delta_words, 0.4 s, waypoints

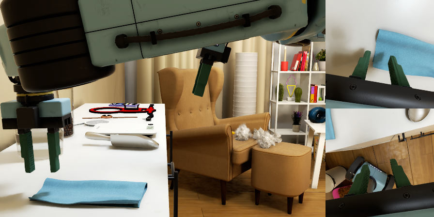R 84 72 815, -26 97 -2, 1 3 100, 43. L -222 195 623, 5 100 0, 99 -5 -9, 37. Camera 1069, 0 14 99, 100 0 0

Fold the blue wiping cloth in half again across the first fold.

R down 1 tipaway 0 L right 4 down 44 away 3 cw 1
